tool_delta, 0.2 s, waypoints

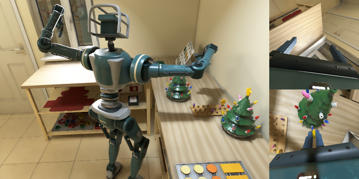R 445 605 1250, -38 91 15, -39 -31 87, 11. L -663 297 1490, -51 77 39, -66 -64 40, 110. Base. Camera 835, -2 51 86, 100 5 0

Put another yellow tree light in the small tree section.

R513530503496509496497 L500500500 B500500500
